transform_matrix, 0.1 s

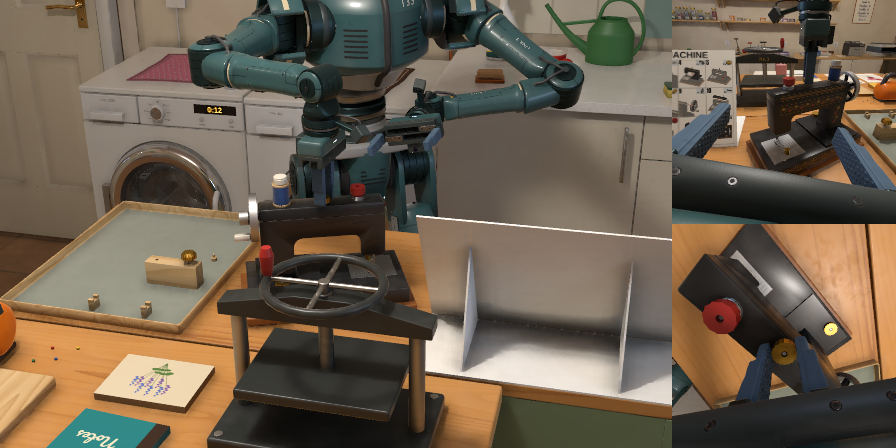R 565 -282 217, 0 0 -100, 76 -65 0, 25. L 414 -74 229, 76 -64 -6, -64 -74 -21, 110. Base. Camera 2088 -742 888, -87 27 -42, 31 95 -3
right matrix: 0.651 0.759 0.001 0.565 0.759 -0.651 -0.001 -0.282 0.000 0.001 -1.000 0.217; gripper: 0.025
left matrix: -0.092 -0.641 0.762 0.414 -0.200 -0.738 -0.644 -0.074 0.976 -0.211 -0.060 0.229; gripper: 0.110
base: 0.000 0.000 0.000

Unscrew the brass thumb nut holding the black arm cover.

right matrix: 0.627 0.779 0.000 0.565 0.779 -0.627 -0.001 -0.282 -0.001 0.000 -1.000 0.217; gripper: 0.000
left matrix: -0.090 -0.641 0.762 0.414 -0.198 -0.739 -0.644 -0.074 0.976 -0.209 -0.061 0.229
